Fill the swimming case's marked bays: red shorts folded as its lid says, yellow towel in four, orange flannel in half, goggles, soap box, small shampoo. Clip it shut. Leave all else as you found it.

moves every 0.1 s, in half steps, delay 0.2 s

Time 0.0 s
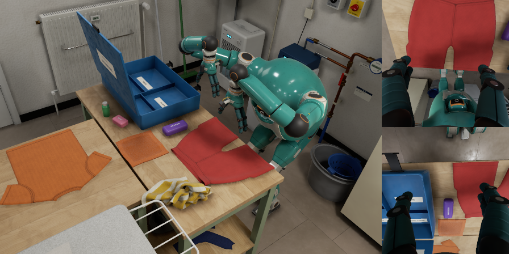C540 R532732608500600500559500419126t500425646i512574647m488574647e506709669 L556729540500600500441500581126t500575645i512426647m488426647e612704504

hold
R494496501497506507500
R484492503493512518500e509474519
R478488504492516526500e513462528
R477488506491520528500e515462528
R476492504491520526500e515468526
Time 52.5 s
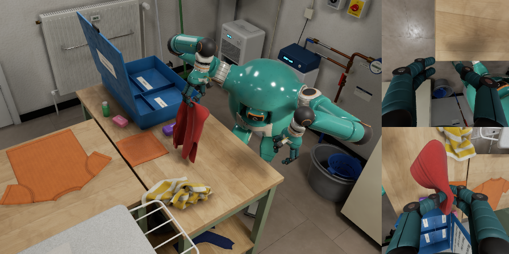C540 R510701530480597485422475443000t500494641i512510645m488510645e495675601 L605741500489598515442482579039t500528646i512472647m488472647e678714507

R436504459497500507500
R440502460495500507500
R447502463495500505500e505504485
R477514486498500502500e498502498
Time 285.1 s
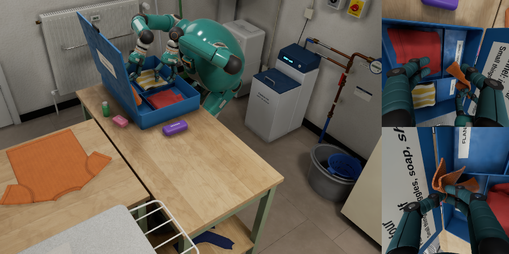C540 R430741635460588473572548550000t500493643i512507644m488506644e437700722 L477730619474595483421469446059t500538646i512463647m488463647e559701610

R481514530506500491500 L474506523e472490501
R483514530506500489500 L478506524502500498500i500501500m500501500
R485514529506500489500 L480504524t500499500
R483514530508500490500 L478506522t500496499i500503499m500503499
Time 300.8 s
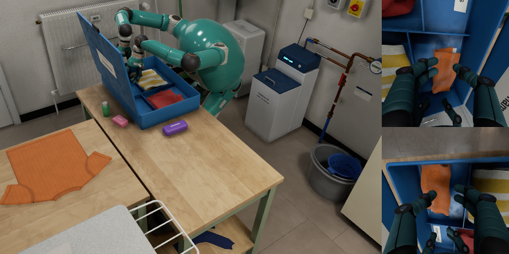C540 R414754682484598489581519556033t500474646i512524647m488525647e410706761 L430754653473596488422471444030t500524646i512477647m488477647e508705622

R500498500
hold
hold
R500500500
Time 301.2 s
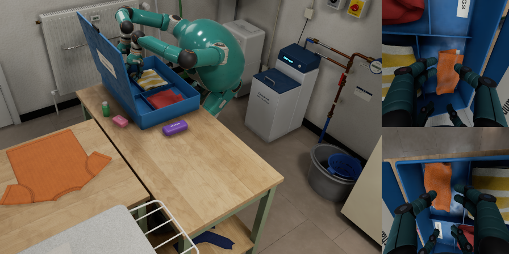C540 R414752682483598488580521556033t500474646i512524647m488525647e410705761 L431753654480597486421475444033t500526646i512476647m488476647e506704623

L498502500500500502500t500496500i500503500m500503500
L487508496500500512500t500494499i500504499m500505499
L474516492500498522500t500497500i500503500m500503500
L470520491499498529500t500496500i500504500m500505500
L468520494499498531500t500496500i500504500m500504500
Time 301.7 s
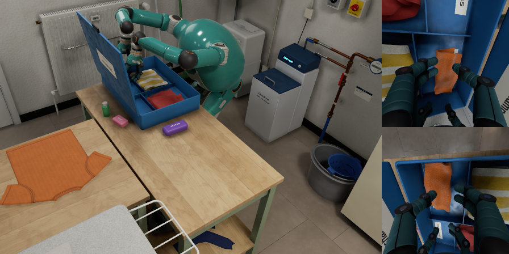C540 R414752682483598488580521556033t500474646i512524647m488525647e410705761 L428755653472595486423469444025t500521645i512479646m488479646e507705622

L468520494501496528500t500495500i500504500m500505500
L468520494501496528500t500496500i500504500m500505500
L468520492499498529500t500496500i500504500m500505500
L470522491499498529500t500496500i500504500m500505500
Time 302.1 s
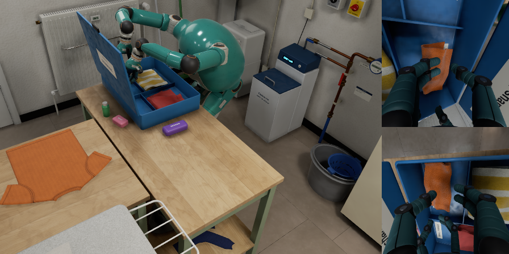C540 R414752682483598488580521556033t500474646i512524647m488525647e410705761 L420759652450585485434452442014t500516645i512484646m488485647e510710618

L474522492500498524500t500496500i500504500m500505500
L481524493501496518500t500496500i500504500m500505500
L482526493503496514500t500496500i500504500m500505500e505518493
L481526493503498514500t500496500i500504500m500505500
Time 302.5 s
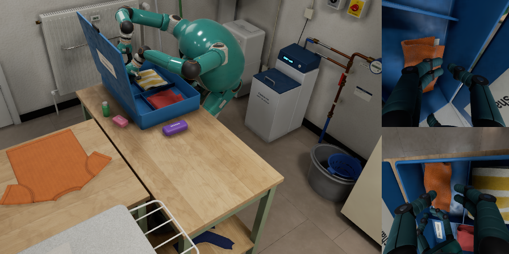C540 R414752682483598488580521556033t500474646i512524647m488525647e410705761 L414764650438577484444442441004t500511645i512489646m488491647e512715616

L481524493501498516500t500496500i500504500m500504500
L485522495501498514500t500496500i500505500
L489518498501498508500i500505500
L496514499t500493497i500506498m500507497
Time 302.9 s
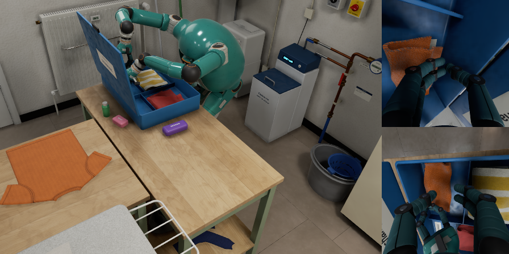C540 R414752682483598488580521556033t500474646i512524647m488525647e410705761 L411768649431571484451438439000t500507645i512493646m488495647e512720615

L498510500t500482490i500513493m500516492
L500510500t500473482i500521488m500524487
L500512500t500472480i500522487m500524486
L500514500i500520488
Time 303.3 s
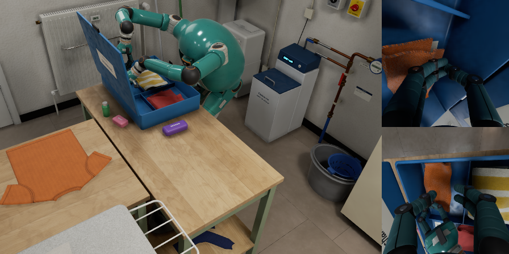C540 R414752682483598488580521556033t500474646i512524647m488525647e410705761 L410771649430570484452438439000t500502643i512498645m488499645e511722615

L500510500t500477484
Lt500478484
hold
hold
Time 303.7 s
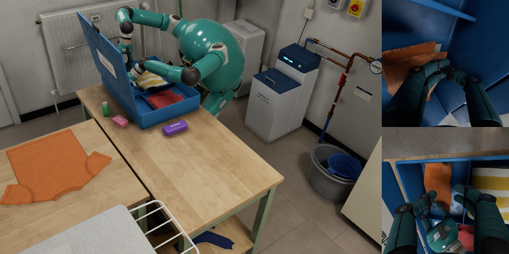C540 R414752682483598488580521556033t500474646i512524647m488525647e410705761 L410773649430570484451438439000t500498641i512500643m488503644e511723615

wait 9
L500502500502502498500
L500504502505502493500
L503506504506504491500
L503508506506504491500
L503508504507504493500
L503508504505504493500i500517490
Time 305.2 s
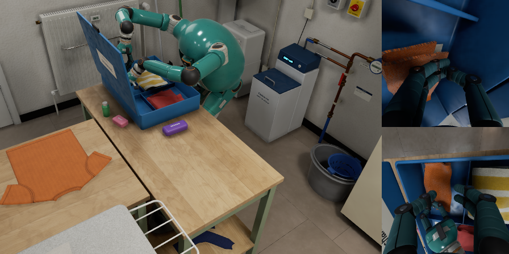C540 R414752682483598488580521556033t500474646i512524647m488525647e410705761 L410774650434574488447442438000t500498641i512501643m488503644e511723615

L502506502503502495500
Le496494503
hold
hold
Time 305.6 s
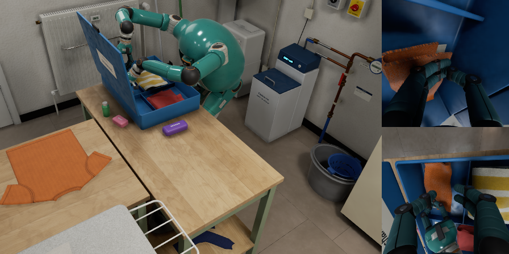C540 R414752682483598488580521556033t500474646i512524647m488525647e410706761 L411774650436577491444446437000t500498641i512503643m488503644e511722616

hold
hold
hold
hold
L500502500
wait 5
L502502500
L506502499
L511502496
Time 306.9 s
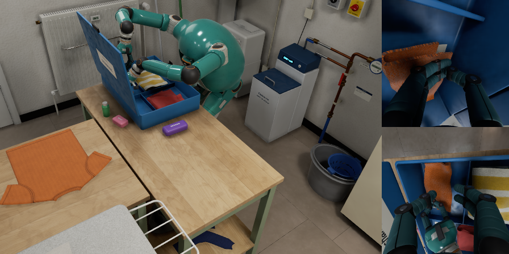C540 R414752682483598488580521556033t500474646i512524647m488525647e410706761 L411774650436577491444446437000t500498641i512503642m488503644e511721615

L513502496
L513502496
L513502496
L513502496
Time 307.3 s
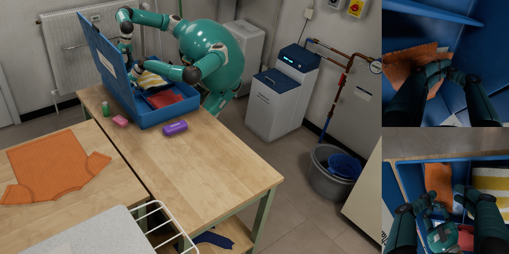C540 R414752682483598488580521556033t500474646i512524647m488525647e410706761 L413774650436577491444446437000t500498641i512503642m488503644e513721614

L513502496
L511502494
L511502496
L511502496
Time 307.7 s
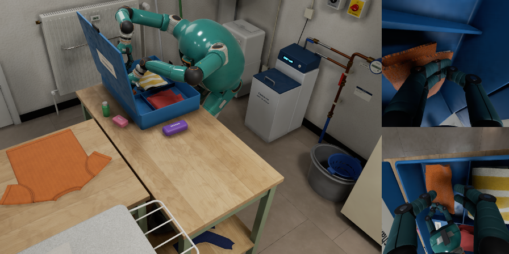C540 R414752682483598488580521556033t500474646i512524647m488525647e410706761 L416774649436577491444446437000t500498641i512503642m488503644e515721613

hold
hold
hold
hold
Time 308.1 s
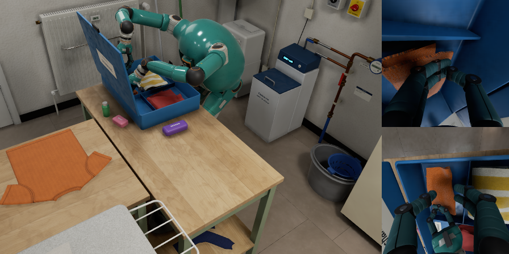C540 R414752682483598488580521556033t500474646i512524647m488525647e410706761 L418774648436577491444446437000t500498641i512503642m488503644e517721613

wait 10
L498492500
L498486500500500498500
L496488499502504489500
L494494499507506481500
L494498499508508478500
L496498499508508478500
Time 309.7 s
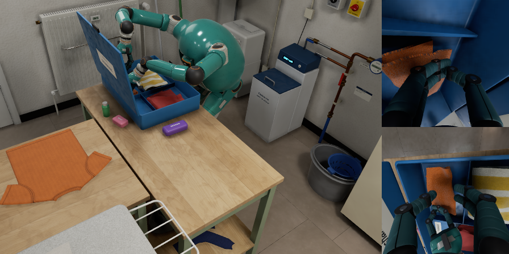C540 R414752682483598488580521556033t500474646i512524647m488525647e410706761 L417772648441580493440450437000t500498641i512503643m488503644e515719614

L496496499508508476500
L494496501506508479500t500487492i500508496m500510494
L496500503504504487500
L500506500t500487492
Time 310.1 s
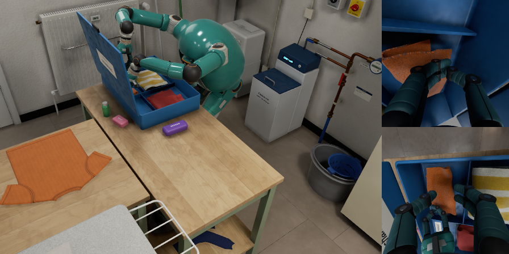C540 R414752682483598488580521556033t500474646i512524647m488525647e410706761 L416772648455589502429465439000t500498641i512502643m488503644e510718617

L500508498t500488493i500508496m500509495
L500508498
L500508498t500489493i500507496m500509495
L500508500t500490494i500506496m500508495
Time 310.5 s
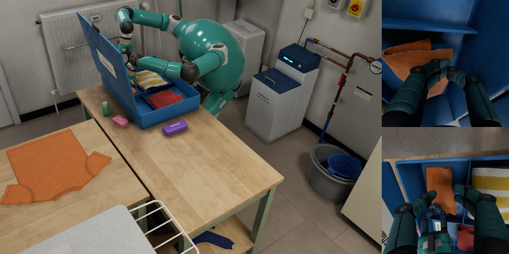C540 R414752682483598488580521556033t500474646i512524647m488525647e410706761 L416773648458591503427469439000t500498642i512501644m488502644e509719617

Lt500489493i500507496
Lt500477483i500517489m500521488
Lm500521488
hold
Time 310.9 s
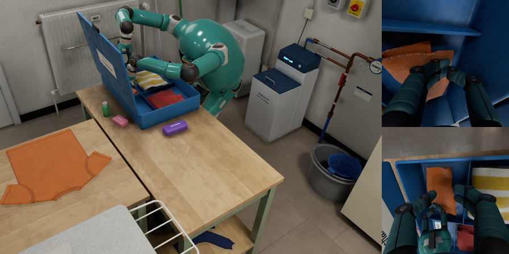C540 R414752682483598488580521556033t500474646i512524647m488525647e410706761 L416774648458591503427469439000t500498641i512502643m488502644e509719617

hold
Li500516490
L500502500m500519488
hold
L500502500
L500502500
L500504500
hold
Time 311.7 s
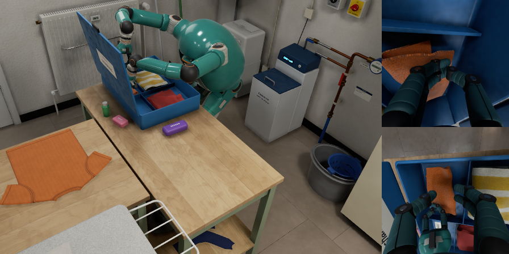C540 R414752682483598488580521556033t500474646i512524647m488525647e410706761 L416775648458591503427469439000t500497641i512502643m488503644e509719617

hold
hold
L504502499
L510502500
L514502499
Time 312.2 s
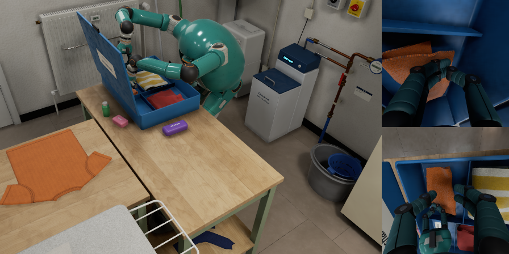C540 R414752682483598488580521556033t500474646i512524647m488525647e410706761 L417775648458591503427468439000t500497641i512502643m488503644e509719617

L514502501
L513500502
L513500502
L514502499
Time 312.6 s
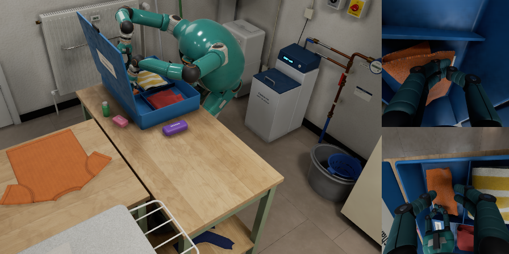C540 R414752682483598488580521556033t500474646i512524647m488525647e410706761 L419775648458591503427468439000t500497641i512502642m488503644e512719615

L514502499
L514500499
L514502499
L510502500
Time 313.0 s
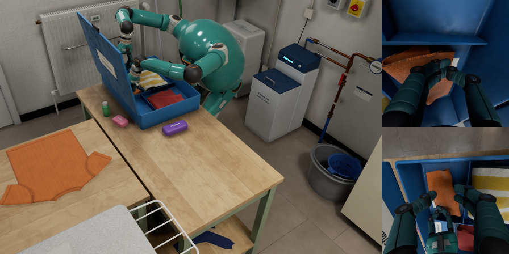C540 R414752682483598488580521556033t500474646i512524647m488525647e410706761 L423775648458591503427468439000t500497641i512502643m488503644e514719614

hold
hold
hold
L496502503
L491502506
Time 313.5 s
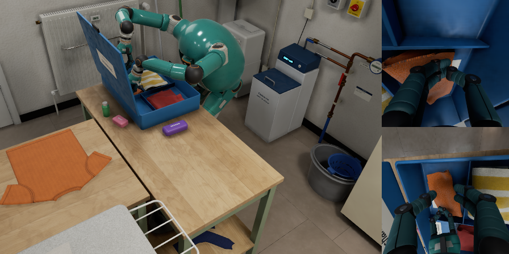C540 R414752682483598488580521556033t500474646i512524647m488525647e410706761 L424775648458591503427468439000t500497641i512502642m488503644e515719614

L487500508
L487500508
L487502508
L487502508
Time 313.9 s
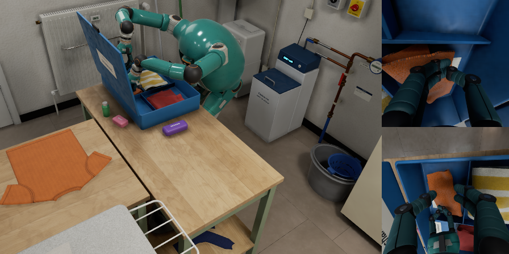C540 R414752682483598488580521556033t500474646i512524647m488525647e410706761 L422775650458591503427469439000t500497641i512502642m488503644e513719615

L487500508
L487500508i500516491
L489502508
L489502508
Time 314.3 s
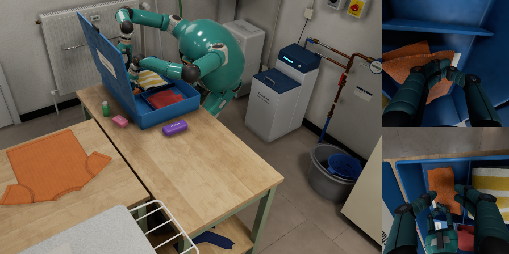C540 R414752682483598488580521556033t500474646i512524647m488525647e410706761 L419775652458591503427469439000t500497641i512502643m488503644e510719616

L491500506
hold
hold
L500490500
